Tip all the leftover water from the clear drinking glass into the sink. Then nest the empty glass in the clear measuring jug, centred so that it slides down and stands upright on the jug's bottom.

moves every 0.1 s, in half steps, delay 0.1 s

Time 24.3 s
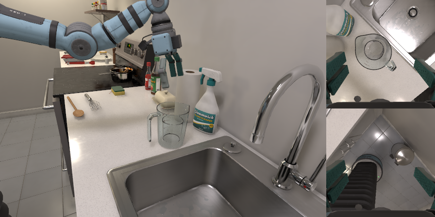C524 R470551222501600499470500405120e416512240 L510542398524597497469505405120e444514391

hold
hold
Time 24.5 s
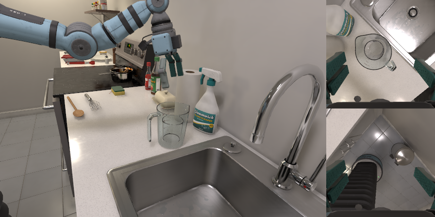C524 R470551222501600499470500405120e416512240 L510542398524597497469505405120e444514391

done
